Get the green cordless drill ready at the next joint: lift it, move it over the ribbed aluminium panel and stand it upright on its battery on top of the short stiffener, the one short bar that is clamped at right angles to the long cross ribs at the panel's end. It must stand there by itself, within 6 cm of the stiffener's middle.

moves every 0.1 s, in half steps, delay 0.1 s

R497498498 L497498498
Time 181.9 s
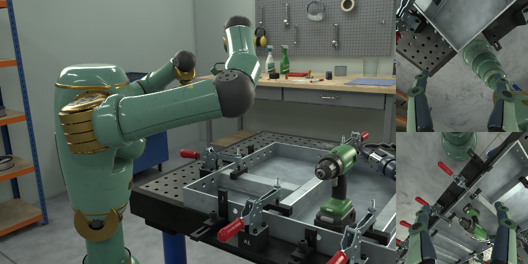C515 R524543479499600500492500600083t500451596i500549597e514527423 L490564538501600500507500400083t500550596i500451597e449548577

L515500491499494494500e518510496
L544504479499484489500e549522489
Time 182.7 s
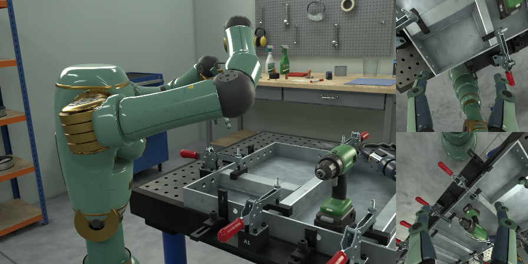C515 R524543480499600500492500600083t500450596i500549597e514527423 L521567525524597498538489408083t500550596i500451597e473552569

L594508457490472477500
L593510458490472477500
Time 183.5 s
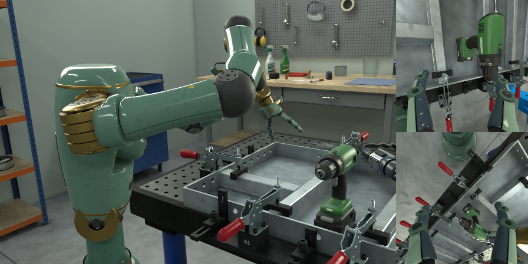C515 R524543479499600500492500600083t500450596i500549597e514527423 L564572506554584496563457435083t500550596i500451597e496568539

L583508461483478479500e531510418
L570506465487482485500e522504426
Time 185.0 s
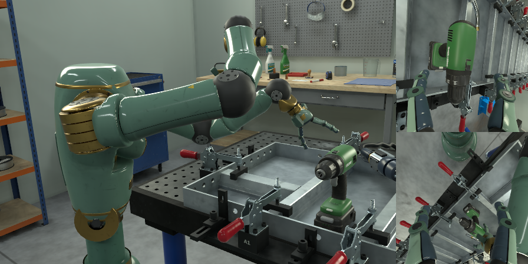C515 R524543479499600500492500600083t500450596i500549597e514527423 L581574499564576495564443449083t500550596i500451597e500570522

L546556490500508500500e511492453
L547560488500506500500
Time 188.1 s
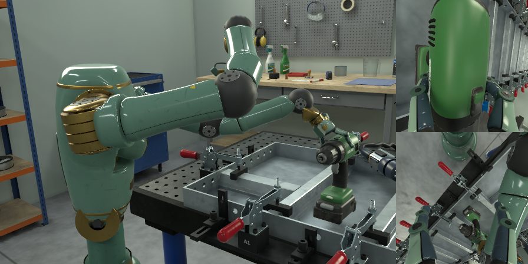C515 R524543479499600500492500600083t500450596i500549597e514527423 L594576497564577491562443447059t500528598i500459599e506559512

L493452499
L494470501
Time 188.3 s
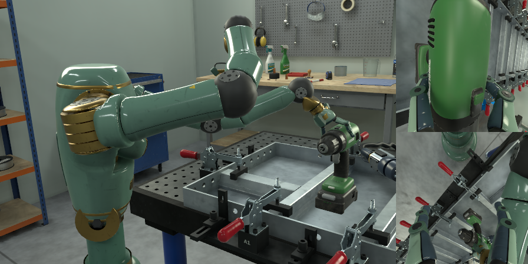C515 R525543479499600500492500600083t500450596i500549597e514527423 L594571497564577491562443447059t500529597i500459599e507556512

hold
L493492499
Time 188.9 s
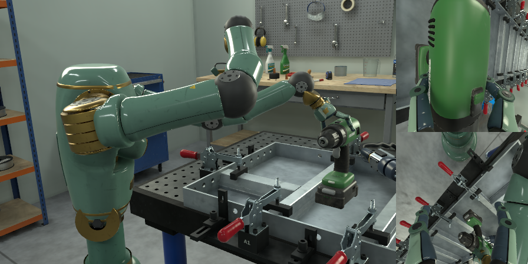C515 R525543479499600500492500600083t500450596i500549597e514527423 L594569497564577492562443447059t500529597i500459599e506557513

L467490533501480498500
L464492540503476500500e489530511
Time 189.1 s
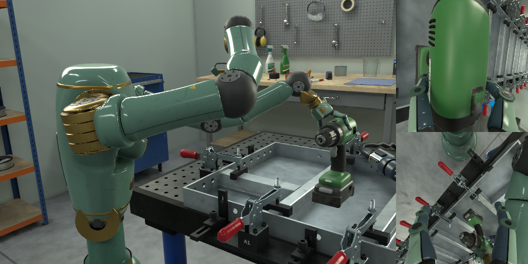C515 R525543479499600500492500600083t500450596i500549597e514527423 L591569500564577495565442451059t500529597i500459599e505561515

L458492548502470501500e486534502
L454490553500466500500e486534495
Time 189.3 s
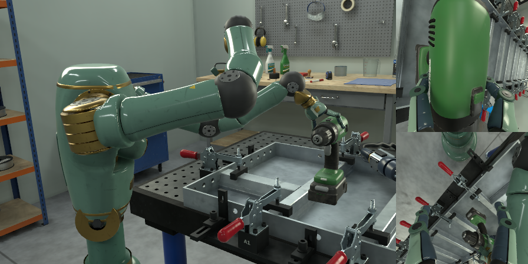C515 R525543479499600500492500600083t500450596i500549597e514527423 L588569505564576502570442457059t500528597i500459599e503565516

L452490556500464500500e485534491
L452490556500462500500e486528489
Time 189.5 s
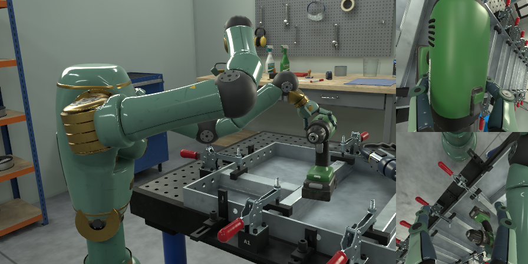C515 R524543479499600500492500600083t500450596i500549597e514527423 L583569512564576510575442467059t500528597i500459599e501570515

L452492556502462501500e488524483
L453494557502462501500e490518480
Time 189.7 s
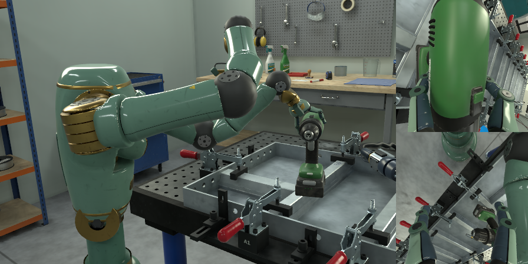C515 R524543479499600500492500600083t500450596i500549597e514527423 L579569518562576519578442478059t500528597i500459599e500573514

L454494556500462500500e492516478
L456492557500462500500e493510480
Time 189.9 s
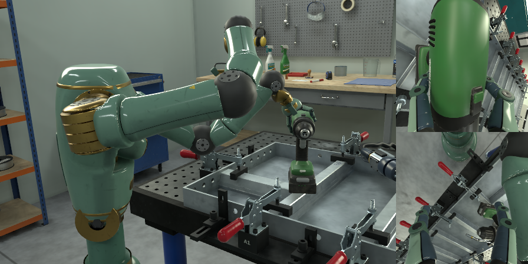C515 R525543479499600500492500600083t500450596i500549597e514527423 L574569525558576528581442489059t500528597i500459599e498576512

L456492557502462501500e496504479
L454490556502462501500e497502480
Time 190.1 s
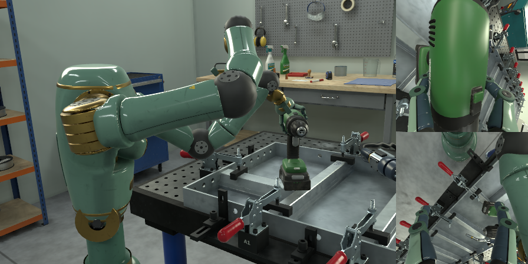C515 R525543479499600500492500600083t500450596i500549597e514527423 L570569532554576535581442501059t500528597i500459599e498577510

L454490556502462501500e500498480
L454488556502464501500e502494481
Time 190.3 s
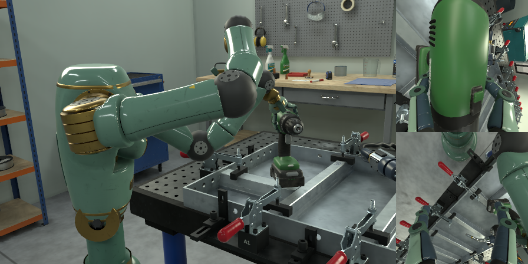C515 R524543479499600500492500600083t500450596i500549597e514527423 L565569539548576543580442513059t500528597i500459599e497577508

L456488554500464500500e503490482
L455490551500466500500e505492491
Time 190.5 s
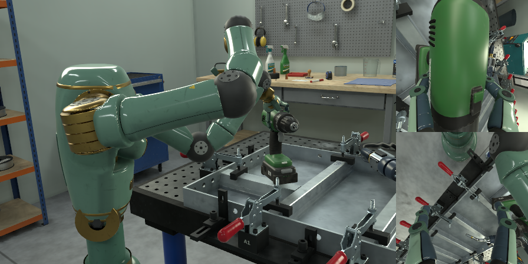C515 R524543479499600500492500600083t500450596i500549597e514527423 L560569546542576549578442524059t500528597i500459599e497577506

L461496548502470501500i500564473e502494497
L467504543502478501500e501498498
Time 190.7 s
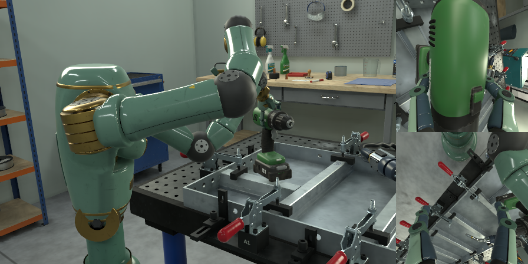C515 R524543479499600500492500600083t500450596i500549597e514527423 L556569552535577554574442533059t500528597i500459599e497577505

L474518530502488501500e494508501
L481528518e488516503
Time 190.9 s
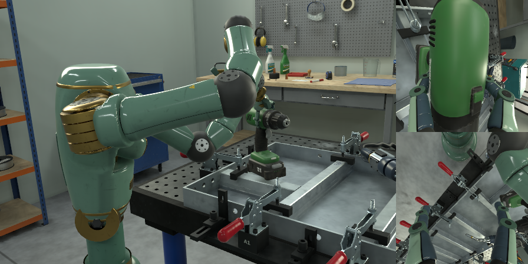C515 R524543480499600500492500600083t500450596i500549597e514527423 L553571557531576556572442539059t500528597i500459599e497578505

L489524507e489514501
L493516499
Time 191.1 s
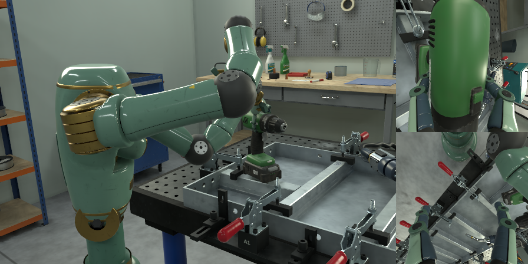C515 R524543480499600500492500600083t500450596i500549597e514527423 L551575559530576557572442539059t500528597i500459599e495580506

L495504496
L495498496
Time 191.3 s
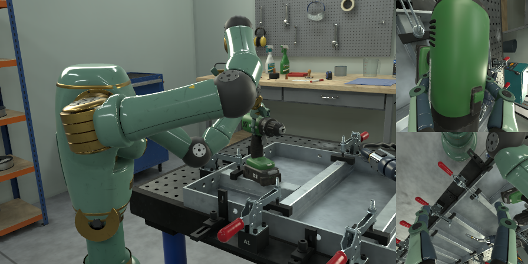C515 R524543479499600500492500600083t500450596i500549597e514527423 L551577559531576557572442539059t500529597i500460599e495581505

hold
hold
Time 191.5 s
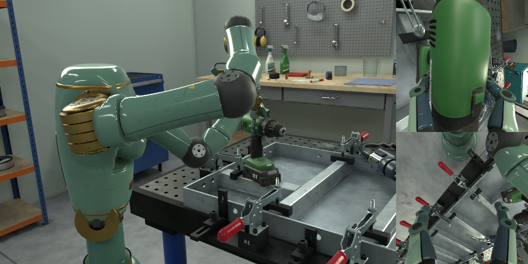C515 R524543479499600500492500600083t500450596i500549597e514527423 L551577559531576557572442539059t500530597i500460599e495581505

L497502500498500499500t500473493i500552487
Lt500490499i500519501
Lt500501500i500498500
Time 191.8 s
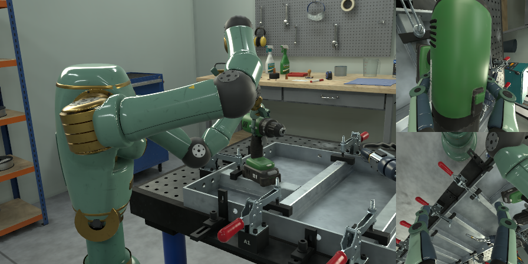C515 R524543479499600500492500600083t500450596i500549597e514527423 L551577559531576557571442539059t500530597i500461599e495581505

Lt500502500i500496500
Lt500504500
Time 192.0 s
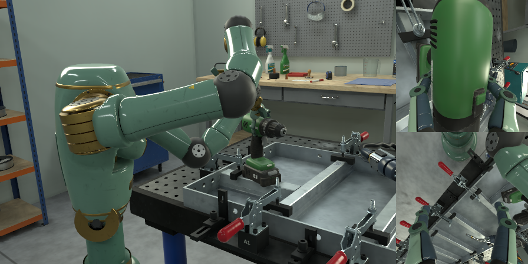C515 R524543479499600500492500600083t500450596i500549597e514527423 L551577559531576557571442539063t500533597i500459599e495581505

Lt500515499i500495499
Lt500520498i500496499
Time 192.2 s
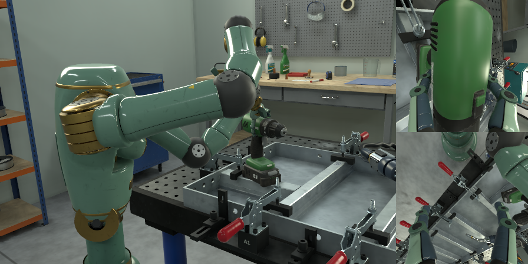C515 R524543479499600500492500600083t500450596i500549597e514527423 L551577559531576557571442539068t500535597i500456599e494581505

Lt500513499i500496499
Lt500504499i500497499
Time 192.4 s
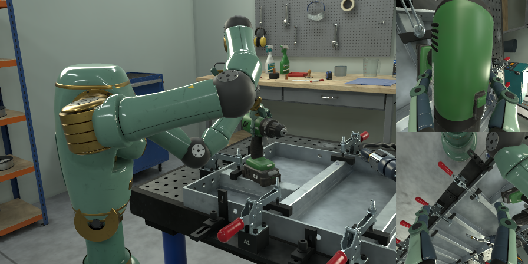C515 R524543479499600500492500600083t500450596i500549597e514527423 L551577559531576557571442539083t500550596i500454598e494581505

Lt500498500
L497494498
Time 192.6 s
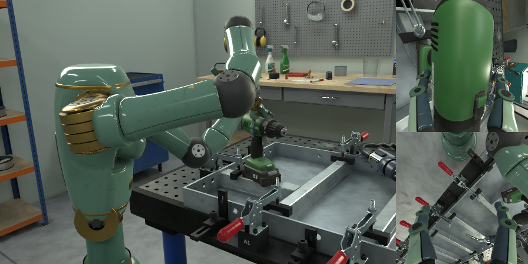C515 R524543479499600500492500600083t500450596i500549597e514527423 L551577559531576557572442539083t500550596i500452598e494581505

L494480488i500499499
L487462477
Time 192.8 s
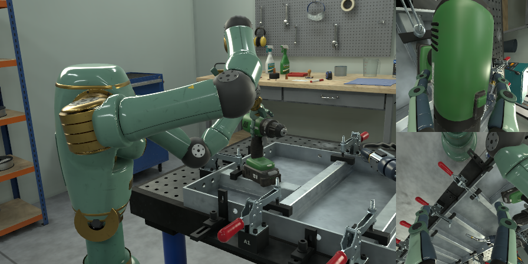C515 R524543479499600500492500600083t500450596i500549597e514527423 L551577559531576557572442539083t500549596i500452597e495580505

L480448467
L477438462
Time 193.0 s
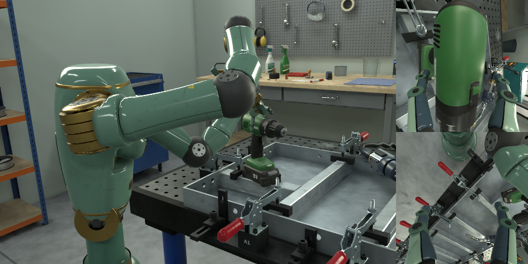C515 R524543479499600500492500600083t500450596i500549597e514527423 L550572556531576557572442539083t500549596i500451597e496579503

L475430458
L475428458
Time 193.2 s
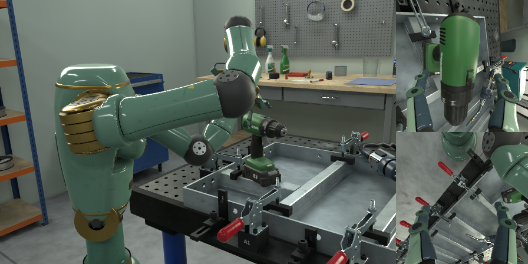C515 R524543479499600500492500600083t500450596i500549597e514527423 L547565551531576557571442539083t500549596i500451597e497576501

L477436462
L480448467
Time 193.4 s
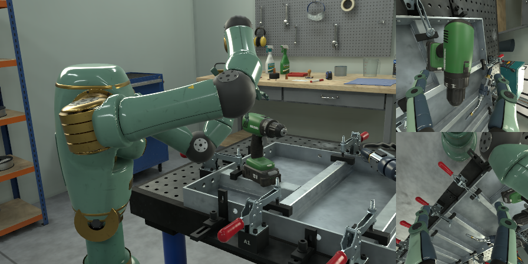C515 R524543479499600500492500600083t500450596i500549597e514527423 L545557547531576557571442539083t500549596i500451596e499573498

L487470480
hold
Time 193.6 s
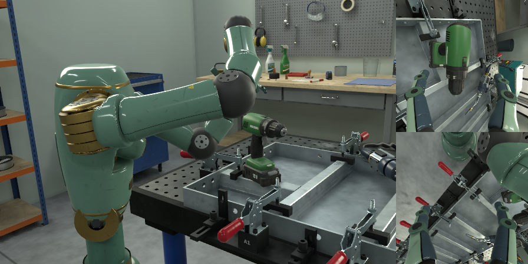C515 R524543479499600500492500600083t500450596i500549597e514527423 L543553544531576557571442539083t500549596i500451596e500571497

hold
hold
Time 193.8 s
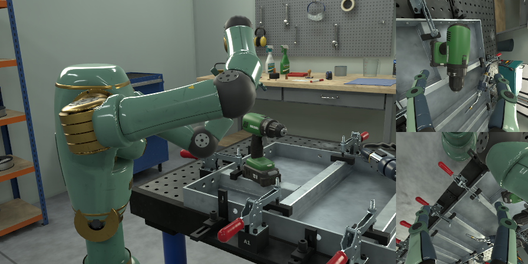C515 R524543479499600500492500600083t500450596i500549597e514527423 L543553544531576557572442539083t500549596i500451596e500571497

hold
hold
L498498499
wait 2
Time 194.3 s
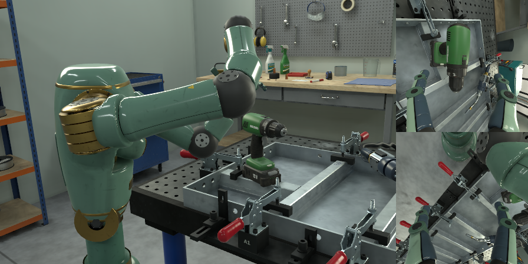C515 R524543479499600500492500600083t500450596i500549597e514527423 L543553543531576557572442539083t500549596i500451596e500571497

hold
hold
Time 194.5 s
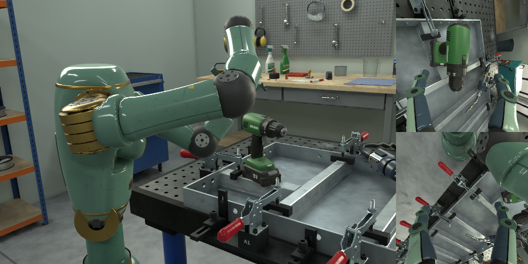C515 R524543479499600500492500600083t500450596i500549597e514527423 L543552543531576557572442539083t500549596i500451596e500571497

hold
hold
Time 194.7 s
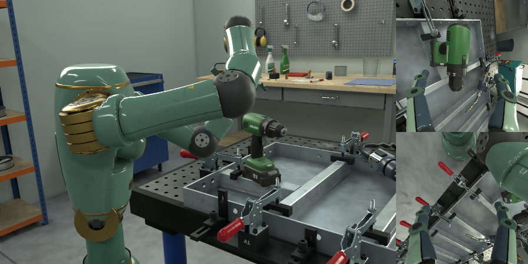C515 R524543479499600500492500600083t500450596i500549597e514527423 L543552543531576557572442539083t500549596i500451596e500571497

hold
hold
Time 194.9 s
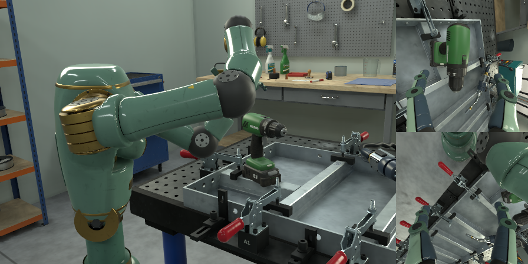C515 R524543479499600500492500600083t500450596i500549597e514527423 L543552543531576557572442539083t500549596i500451596e500571497

hold
hold
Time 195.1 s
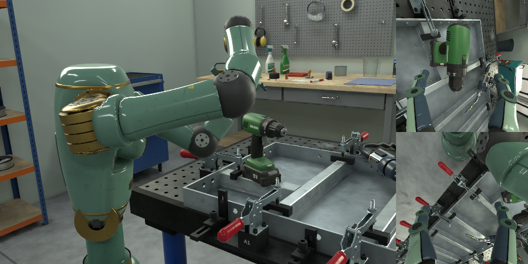C515 R524543479499600500492500600083t500450596i500549597e514527423 L543552543531576557572442539083t500549596i500451596e500571497

done
